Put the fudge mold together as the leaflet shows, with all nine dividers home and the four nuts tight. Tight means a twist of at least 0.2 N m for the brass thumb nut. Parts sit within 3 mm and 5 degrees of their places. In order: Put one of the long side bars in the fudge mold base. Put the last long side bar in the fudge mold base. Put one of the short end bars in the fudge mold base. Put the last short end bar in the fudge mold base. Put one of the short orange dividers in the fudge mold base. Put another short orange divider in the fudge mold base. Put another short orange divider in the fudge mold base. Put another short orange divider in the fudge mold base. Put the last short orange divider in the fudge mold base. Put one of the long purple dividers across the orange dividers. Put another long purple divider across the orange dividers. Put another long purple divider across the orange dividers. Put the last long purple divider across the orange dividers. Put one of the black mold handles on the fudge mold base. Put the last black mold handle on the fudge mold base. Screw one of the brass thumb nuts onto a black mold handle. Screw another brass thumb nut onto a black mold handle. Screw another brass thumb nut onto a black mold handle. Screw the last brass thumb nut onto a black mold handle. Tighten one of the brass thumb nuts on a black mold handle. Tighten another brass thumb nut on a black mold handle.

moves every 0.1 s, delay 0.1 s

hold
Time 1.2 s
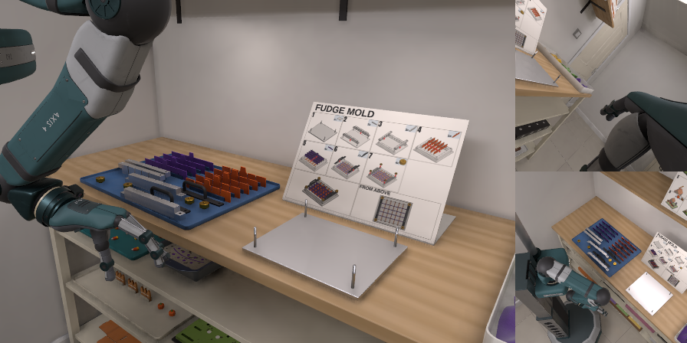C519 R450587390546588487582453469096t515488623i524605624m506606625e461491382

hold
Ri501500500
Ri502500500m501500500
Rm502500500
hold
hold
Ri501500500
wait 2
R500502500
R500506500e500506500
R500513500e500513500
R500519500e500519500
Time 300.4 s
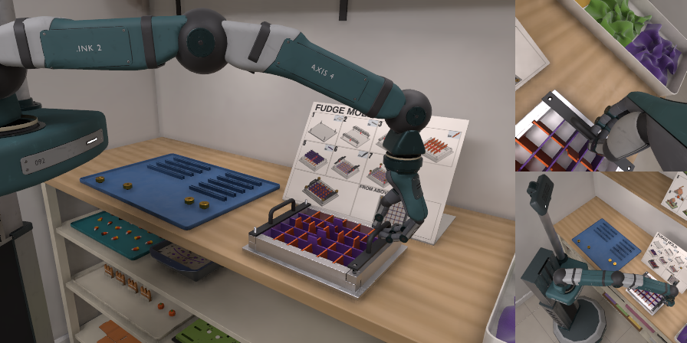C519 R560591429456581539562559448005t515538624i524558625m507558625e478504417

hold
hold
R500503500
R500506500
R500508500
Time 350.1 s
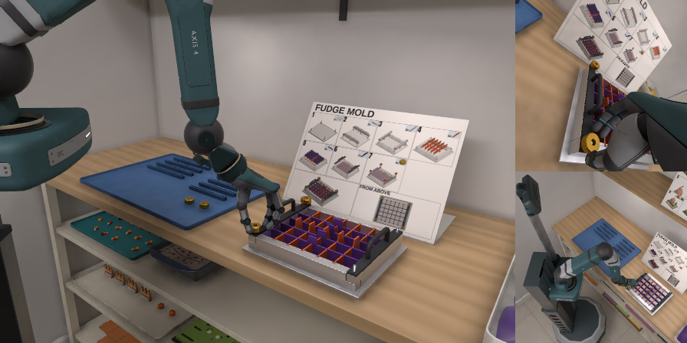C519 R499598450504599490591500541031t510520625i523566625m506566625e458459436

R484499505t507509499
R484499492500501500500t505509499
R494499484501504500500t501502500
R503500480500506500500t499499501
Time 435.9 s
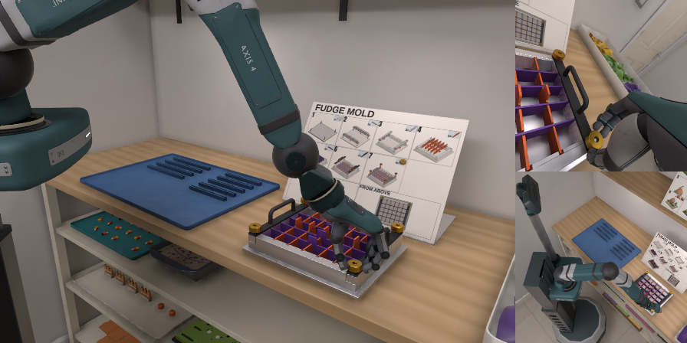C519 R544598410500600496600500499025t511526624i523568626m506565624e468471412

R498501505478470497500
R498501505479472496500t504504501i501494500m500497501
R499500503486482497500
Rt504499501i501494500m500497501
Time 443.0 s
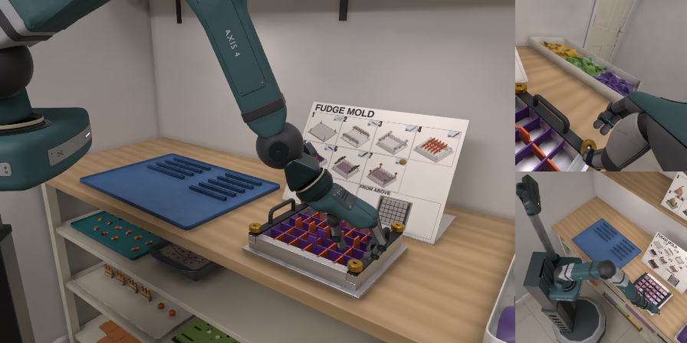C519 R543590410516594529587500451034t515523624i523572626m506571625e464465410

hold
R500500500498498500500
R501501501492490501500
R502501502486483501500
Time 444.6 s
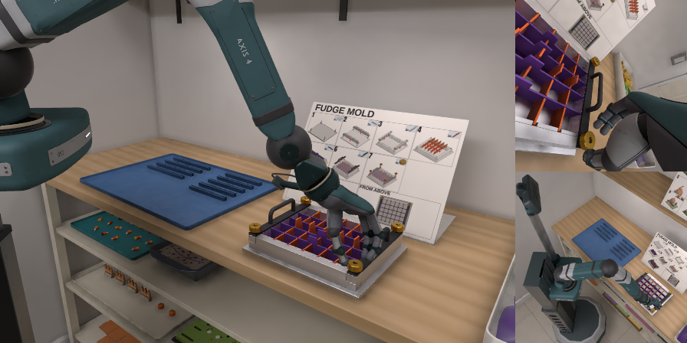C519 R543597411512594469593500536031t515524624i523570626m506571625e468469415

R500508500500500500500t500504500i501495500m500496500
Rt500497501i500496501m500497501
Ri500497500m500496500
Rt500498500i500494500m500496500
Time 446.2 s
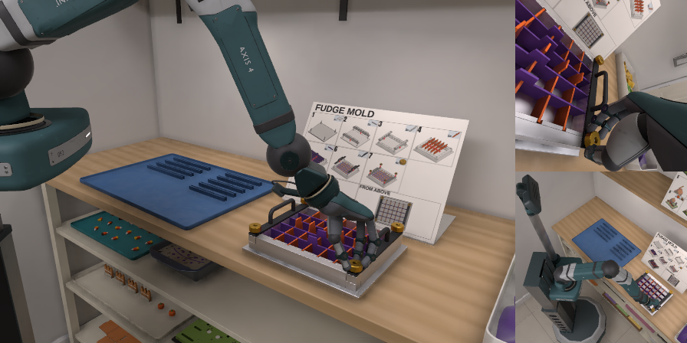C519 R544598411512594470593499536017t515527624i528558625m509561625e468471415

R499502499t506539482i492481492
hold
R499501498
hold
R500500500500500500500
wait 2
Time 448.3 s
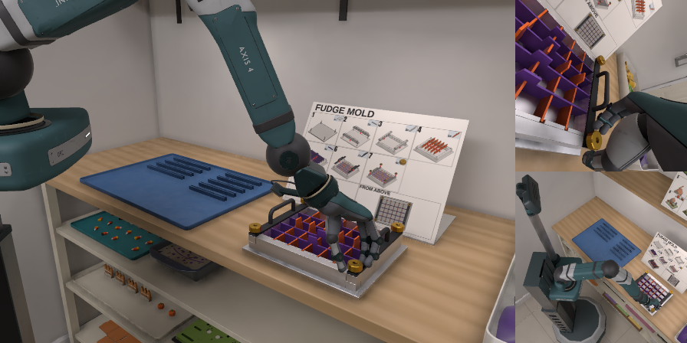C519 R543598411512594469593500536038t515520624i524573625m508573625e468471415

Rt500502500
R500499499i500502500m499498500
R500495500t500501500i500497501m500499500
R500489500i500495501
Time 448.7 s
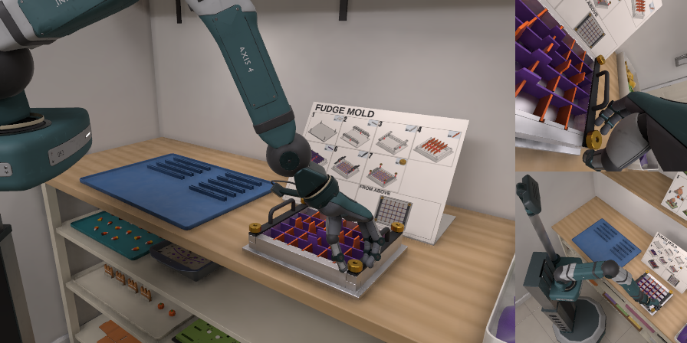C519 R543598411512594469593500536037t515522624i524576625m506571625e468470415

R500482500
R500476500i500497500
R500482500
R500492500
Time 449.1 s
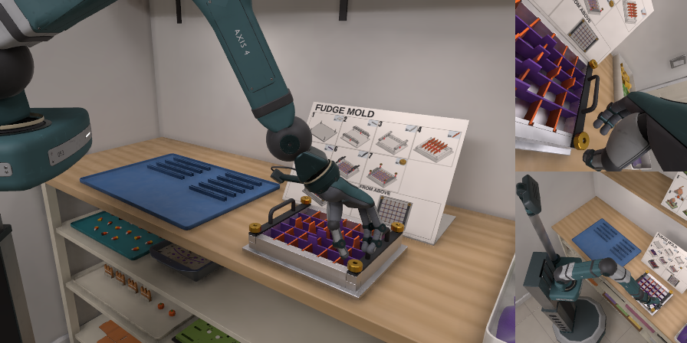C519 R543590411512594469593500536034t515522624i524571625m507571625e465464415

hold
hold
hold
R500507499
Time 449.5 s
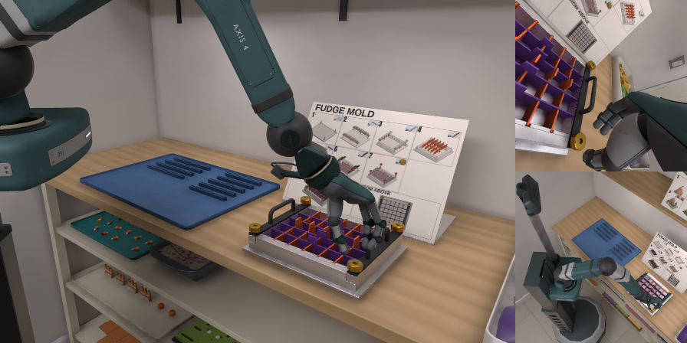C519 R543590411512594469593500536034t515522624i524571625m507571625e464464415

R501513499
R501515499t501504500i500498500m500498500
R500514500t500499500i500499500m499500500
R499513500t501508499i500496499m500496499
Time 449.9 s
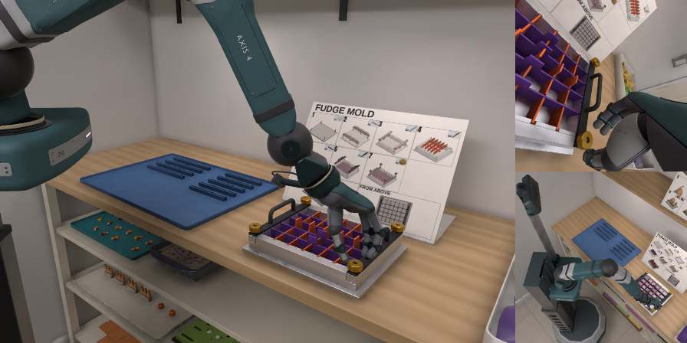C519 R544595411512594469593500536031t515524624i524570625m506570625e467468415

R499512500t500500501i500499500m500499500
R500507500t500500501
Ri500501501m500501501
hold
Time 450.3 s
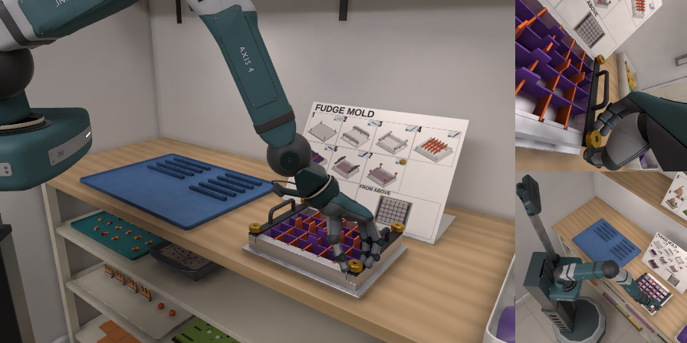C519 R543598411512594469593500536030t515524625i524569625m506569625e468471415

Rt500507499i500496500m500495500
Ri500494500
Rt500507500m500494500
Rt500501500i500495500m500495500
Ri500499500m500498500
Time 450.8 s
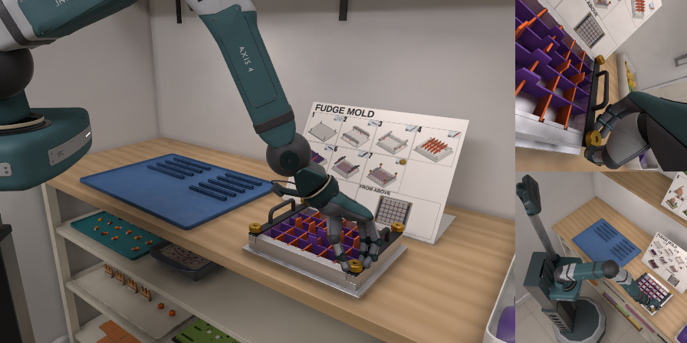C519 R543598411512594469593500536022t515528625i524565626m506564626e468471415

Rt501516495i499492497m500494497
Rt503532488i498485495m499488494
Rt505542480i497479492m499482491
R500501500i497480492
Ri496479492m499482491
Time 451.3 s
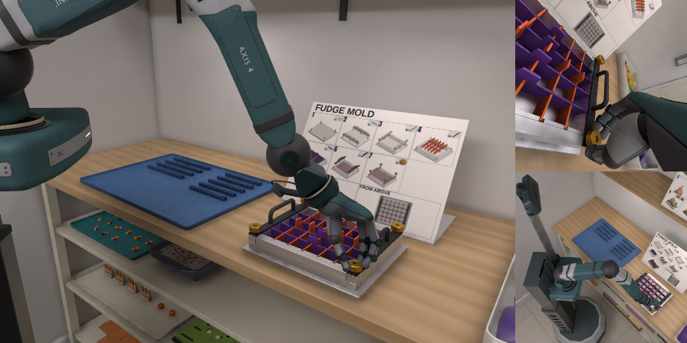C519 R543598411512594469593500536018t515530624i524563625m506562625e468471415

hold
hold
hold
R502500498505506501500
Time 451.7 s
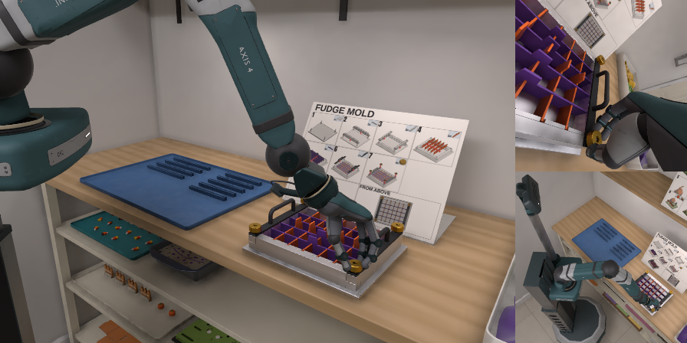C519 R543598411512595469593500536017t514530624i523563625m504562625e468471415

R502500498509512503500
R502499497511515503500
R502499497512516503500
R502499497512516502500
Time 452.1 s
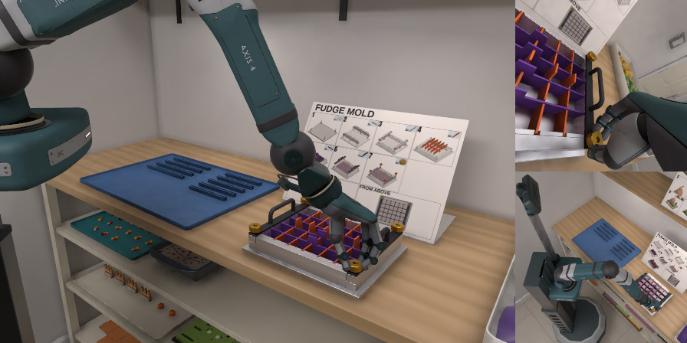C519 R543598411503598483598500518017t510530624i523562625m504562624e468471414

R502499496511516501500t511540481
R502499496511516500500
R501500496511515500500t514540480
R501500496508512500500
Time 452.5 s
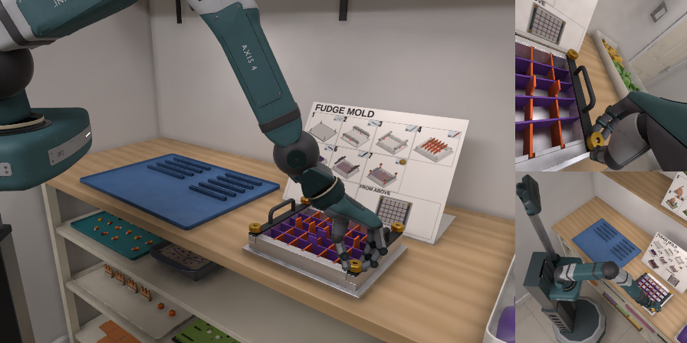C519 R544598411500600498600500496016t507530624i523561625m504562624e468471413

R501500497505508500500
R501499498504506500500t517539480m501483492
R501499498504506499500
R501499498504506499500
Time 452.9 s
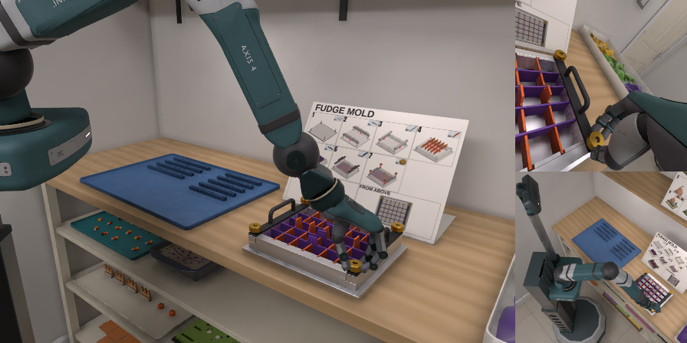C519 R544598411501600505599500486016t507531623i523561625m506562624e468471412

R501499498504505499500t519539481
R501500498504505499500
R500500498504506499500
R500499498504506499500t520540480i497480492m499482492
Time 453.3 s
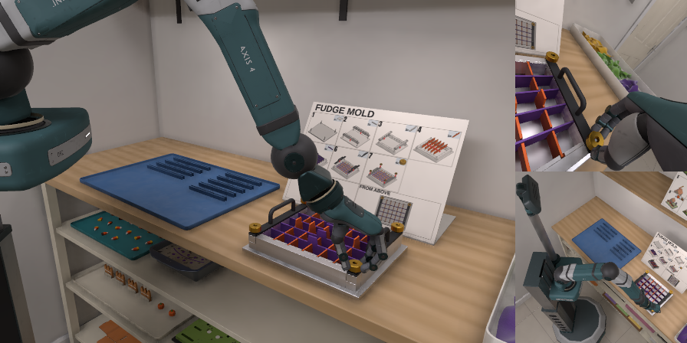C519 R544598410503599510598500479016t507531623i523562625m506562624e468471411

R500500500500500500500
Rt521540480i497480491
hold
hold
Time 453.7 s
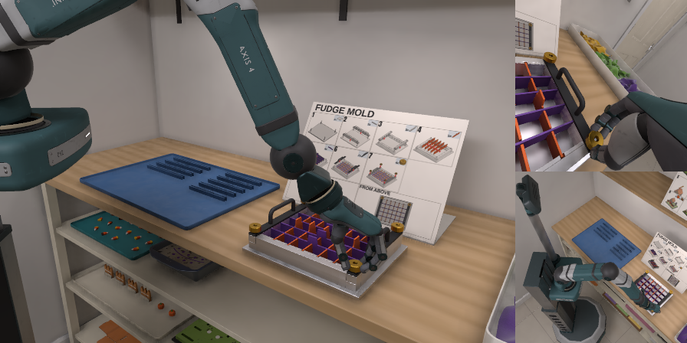C519 R543598410503600509598500479015t508531623i526561625m507562624e468471411

Rt521540479i495479490
Rt520539481m499483492
Rt511520494i497490497m499492497
R501499502t499500500i499501500m500501500
Rt499498500i499503500m500503500
R501500502t500496500i500504500m500504500
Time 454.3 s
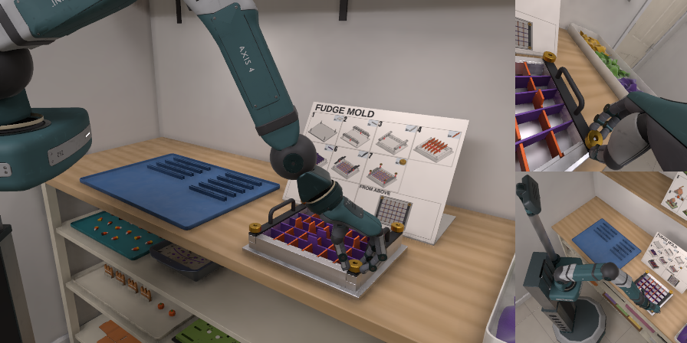C519 R543598410502600510598500479018t507530624i527562625m506563625e468471411

R501501502494491501500t501496500i500504500m500504500
R502501504484477502500t502497500
R501501504477468501500m500501500
R499501504475466498500t504501500i498500500m500500501
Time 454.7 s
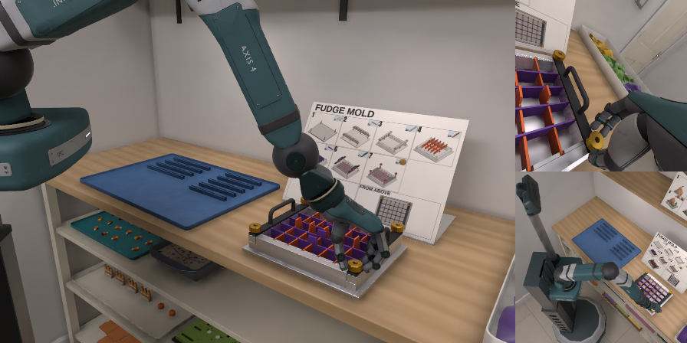C519 R544599411500600495600500500026t508525624i527566625m506567625e469471413

R499500503481474497500t507501501i497494500m500496501
R499500501491488498500
R500500500498497500500m500494500
R500501500t502501500i500499500m500494500
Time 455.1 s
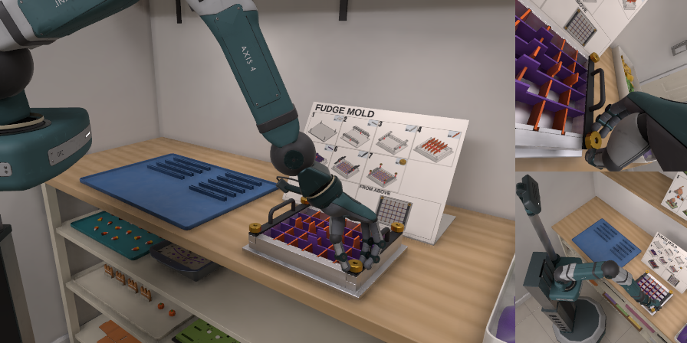C519 R544598411508596474596500529023t514525625i524563626m506564626e468471414

R500501500500500500500m500494500
Rt501503499i500498499m500499499
Rt502520495i498491497m499493496
Rt504534488i497484494m499486492
Rt506542482i496479492m499481490
R500500499503504501500t506540482
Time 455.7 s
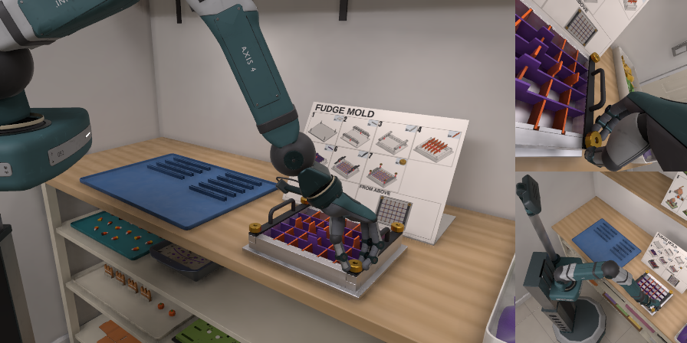C519 R544598411508596474596500529018t514527624i524561625m506560625e468471414

R501500499507509502500i497478491m498481490
R501500498510513503500i497479491
R501500497511515502500t507540481
R501500497511516501500
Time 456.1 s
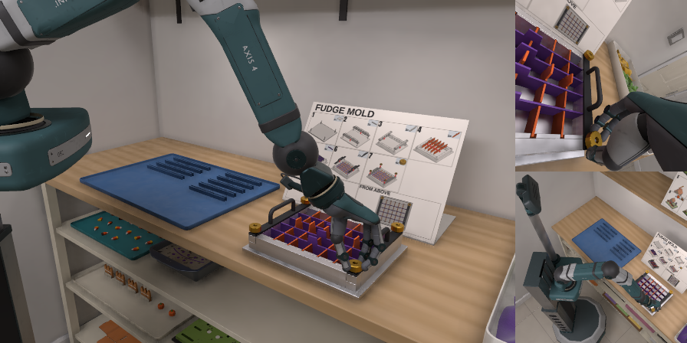C519 R544599410502599484599500516015t512529624i525560625m502556624e469471413

R502500497511516500500i496478491m504487493
R502500496511516500500
R501500496511516500500
R501500497509513499500t513538482m502484492
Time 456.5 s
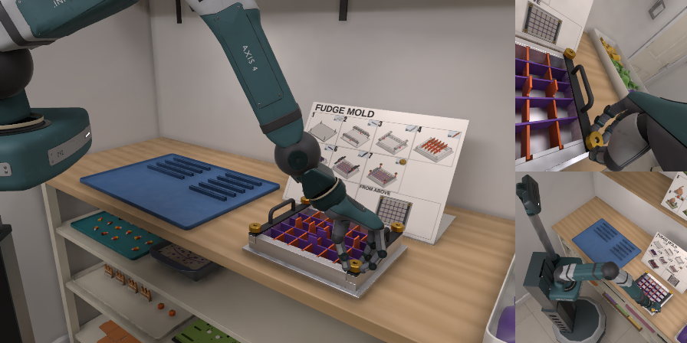C519 R544599410500600500600500493014t509529623i527559625m504558624e468471412

R501500498506509499500
R501500499504507499500
R501500499504506499500t515538482i492479490
R501500499504506499500
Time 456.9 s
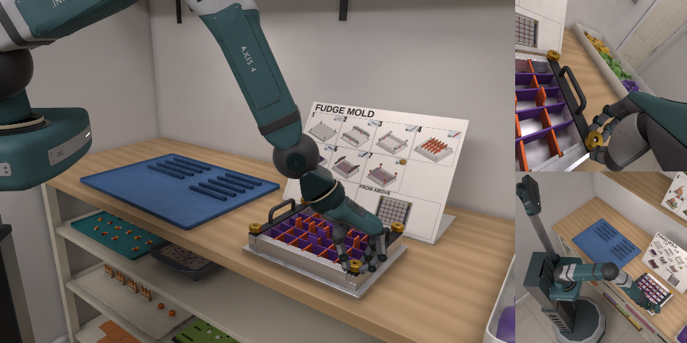C519 R544599410502600508598500481013t508530623i528558625m504558624e468471411

R501500499504506499500
R501500499504505499500t517538482i493478489
R501500499504505499500
R500500500500500500500
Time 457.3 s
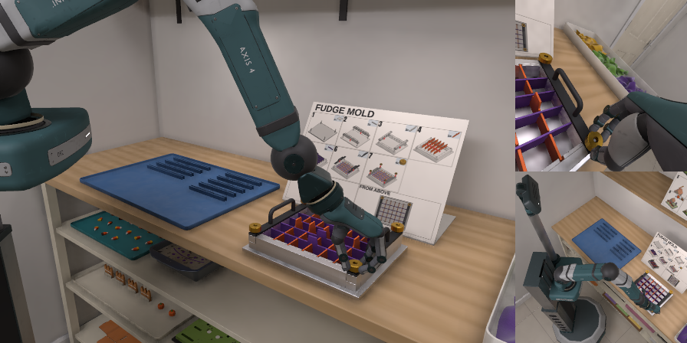C519 R544598410503599513597500474013t507530623i526559625m504558624e468471411

Rt519538481
Ri493477488
R501500500500500500500
Rt519538481i493476487m501484492
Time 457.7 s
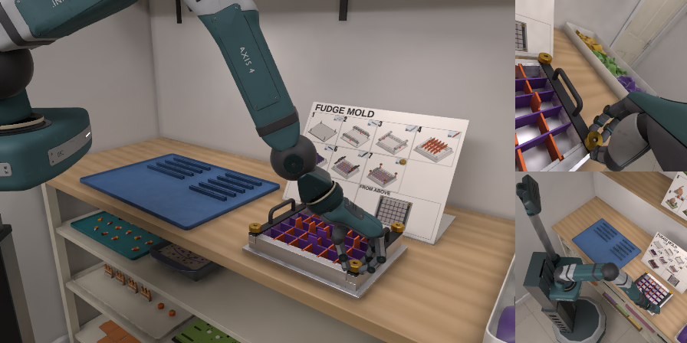C519 R544599410503599512597500475013t508530623i526560625m504558624e468471411

Rt516532487i494480491m501487494
Rt507513497i498492497m500495498
R500500501t499500500i501500500m498500500
Rt499498500i503502500m499503500
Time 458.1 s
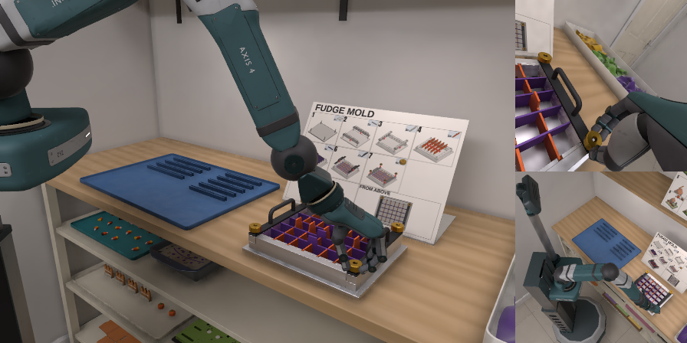C519 R544598409503599512597500475016t508529623i523561626m506558624e468471411

Rt500496499i502504500m499505500
Rt504492500i500511499m499512500
Rt507492501i499510500m500513501
Rt507496501i498506500m501508501
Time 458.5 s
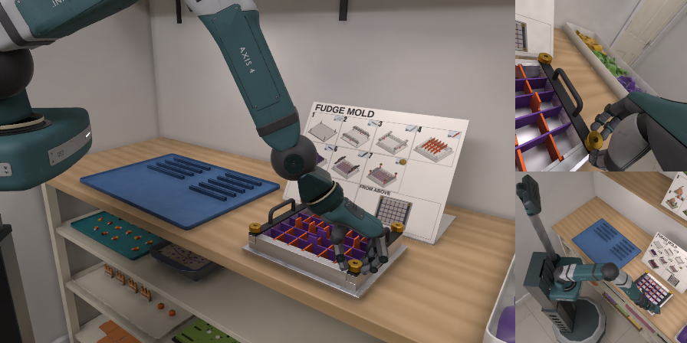C519 R544599410503599512597500475029t509523623i526568625m504566624e468471411

Rt504500501m502502501
R500499500t502502500
R500498500t501502500
R500494500
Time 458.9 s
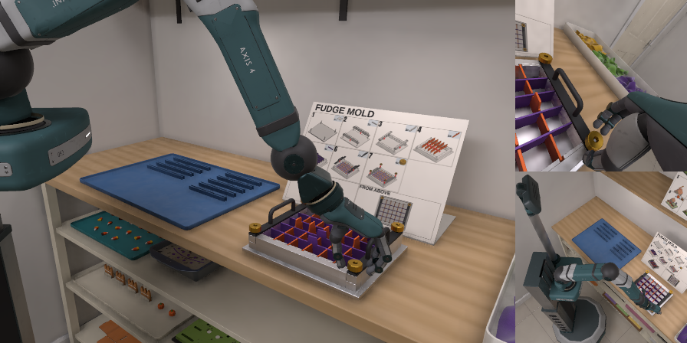C519 R544598410503599512597500475035t514521624i524572625m506571626e468471411

R500490500
R500482500
R500476500
R500482500
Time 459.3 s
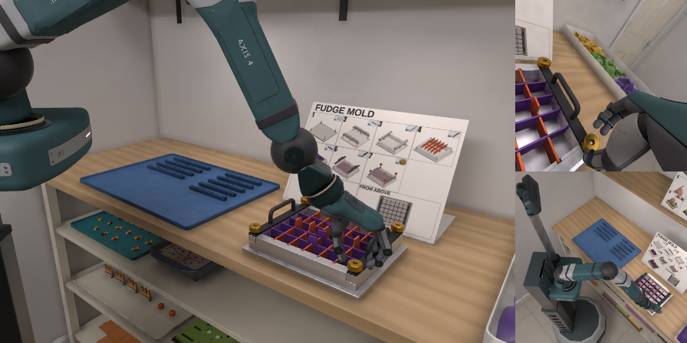C519 R544593410503599512597500475034t515522624i524571625m506571626e465466411

hold
hold
hold
R493496506498497500500
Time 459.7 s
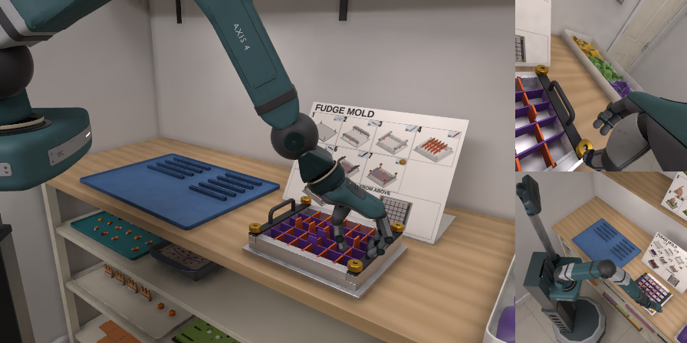C519 R544590410503599512597500475034t515522624i524571625m506571626e465465411

R485493514496492500500
R474493524492486499500
R464497533490480499500
R458500537488477499500
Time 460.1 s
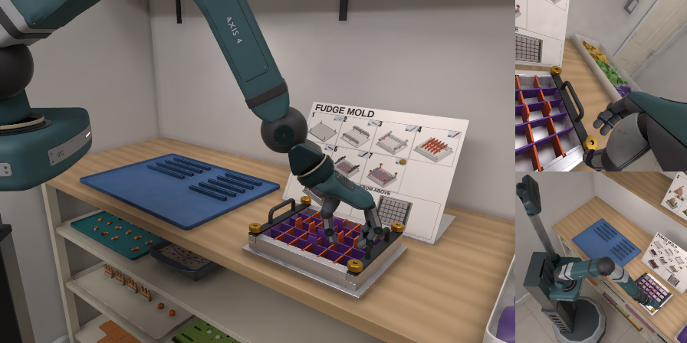C519 R536588416503600504599497490034t515522624i524571625m506571626e461459416

R457501537488477499500t500499500m500501500
R458500537488476499500
R458500538489476498500
R459501538489476498500
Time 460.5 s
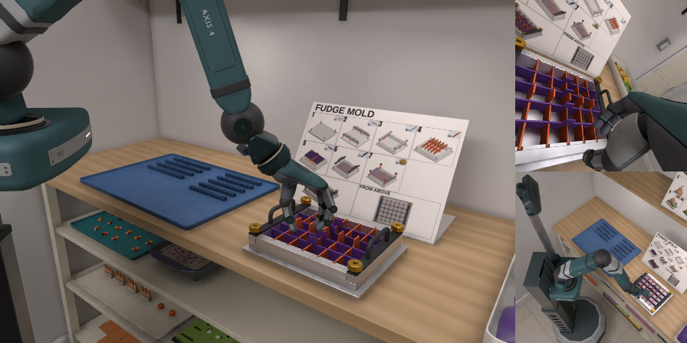C519 R519587431507599488597496525035t515522624i524571625m506572626e455453424

R461502538489476497500i500501500
R463502535490477497500
R467501530492480497500
R477503521494486498500
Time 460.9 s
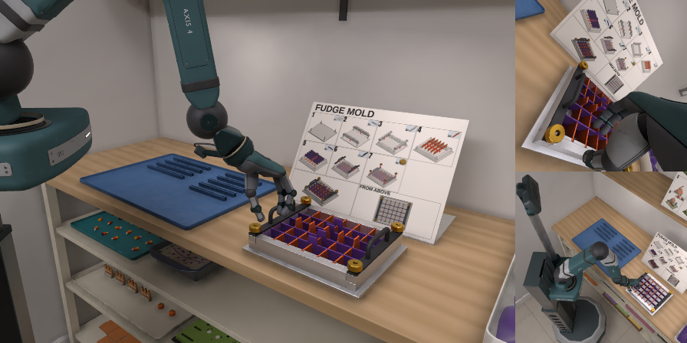C519 R503588444517596477583498556036t515521624i524572625m506572626e452451433

R487506512497492499500
R494506505499497500500
hold
R500500501
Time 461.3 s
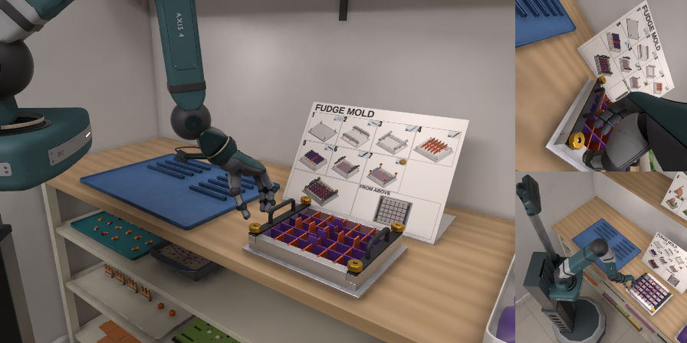C519 R498590448522594475576500564036t515521624i524572625m506572626e452452435

hold
hold
hold
R500507500i500499500
R500514501m500499500
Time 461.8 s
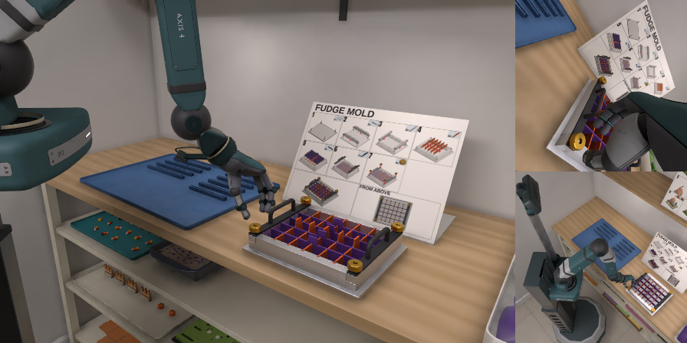C519 R498590448521594475576499564036t515521624i524572625m506572626e453453436

R500516501t501505499i500497499m500497499
R500514500t500502500i500498500m500498500
R499512500t501508499i499496499m500496499
R500511500t501516496i499492498m500492497
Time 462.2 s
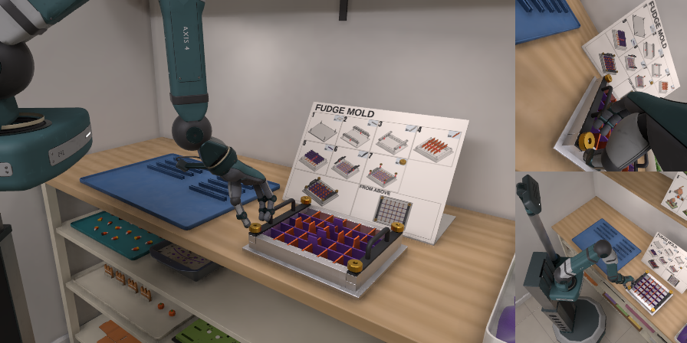C519 R498596449521595475576500564031t515524624i524570625m506570625e457458437

R500507500t500503500i500498500m500498500
Rt500496501i501503501m500503501
Rt500494502
R501501501i500497501m500497501
